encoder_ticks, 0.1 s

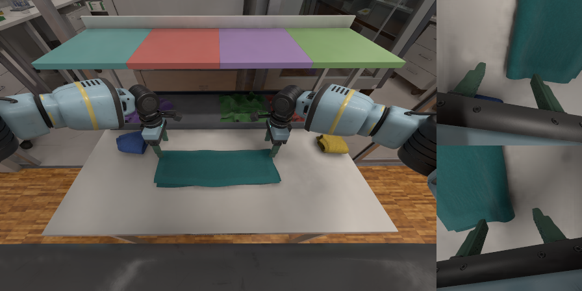R joints 105 33 -94 80 86 -81 -42, 560 -206 846, -5 0 -100, 100 0 -5, 75. L joints 113 34 -107 81 95 -74 -44, 559 218 848, -6 0 -100, -100 0 6, 75. Torso joints 429. Base. Head 0 52. Camera 177 0 1332, 62 0 -78, 0 -100 0
3241,2427,973,2964,3028,1123,1566,75,3334,2433,828,2970,3123,1202,1549,75,429,0,0,2048,2047,2634

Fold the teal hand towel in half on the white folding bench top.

3243,2429,974,2966,3029,1121,1567,75,3336,2432,830,2969,3125,1199,1547,75,429,0,0,2048,2048,2633
